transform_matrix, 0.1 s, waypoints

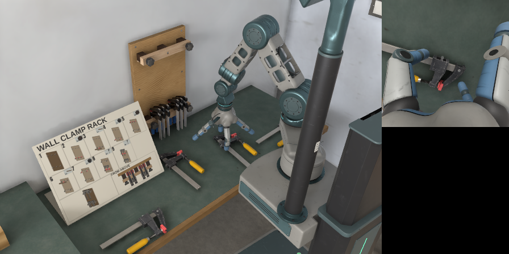R 481 -14 36, -1 -2 -100, 90 -44 0, 103, tips 0 -61 158, 124 0 138, 0 61 158, -124 0 138. Base. Camera -533 855 1119, 65 -45 -61, -57 -82 0
matrix: 0.444 0.896 -0.007 0.481 0.896 -0.444 -0.018 -0.014 -0.019 0.002 -1.000 0.036; gripper: 0.103; thumb: 0.000 -0.061 0.158; index: 0.124 0.000 0.138; middle: 0.000 0.061 0.158; ring: -0.124 0.000 0.138
base: 0.000 0.000 0.000

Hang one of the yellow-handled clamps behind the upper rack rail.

matrix: 0.444 0.896 -0.006 0.481 0.896 -0.444 -0.018 -0.014 -0.019 0.002 -1.000 0.028; gripper: 0.104; middle: 0.000 0.062 0.158; ring: -0.124 0.000 0.139
